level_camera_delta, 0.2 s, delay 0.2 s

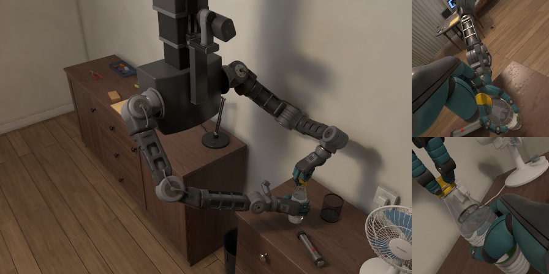R 397 1146 1178, 62 35 70, 75 0 -66, 38, tips 15 20 123, 21 71 124, 5 75 124, -13 80 121. L 386 1030 1166, 0 100 -1, 93 1 36, 21, tips 18 -27 124, 25 -62 125, 5 -64 125, -10 -43 55. Base. Camera 2107, 0 57 82, 100 0 0

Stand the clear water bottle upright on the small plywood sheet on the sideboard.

R500500500500500500485t501538486i499479494m499489497r501492499 L500500500500500500485t497461481i496520492m500519491r500501501
